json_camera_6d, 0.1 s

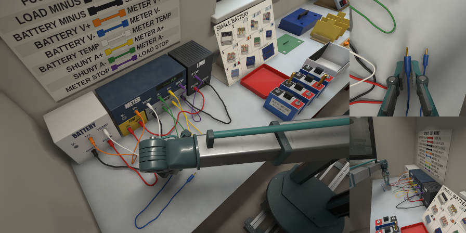R 14 167 649, 28 32 90, 79 46 -41, 11. Base. Camera 700, -6 -60 -80
{"arm": {"position": [0.014, 0.167, 0.649], "rotation": [0.544, -0.830, 0.124, 0.790, 0.457, -0.409], "gripper": 0.011}, "base": [0.000, 0.000, 0.000]}

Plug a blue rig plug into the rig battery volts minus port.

{"arm": {"position": [-0.008, 0.129, 0.603], "rotation": [0.364, -0.910, 0.198, 0.907, 0.298, -0.298], "gripper": 0.006}, "base": [0.000, 0.000, 0.000]}
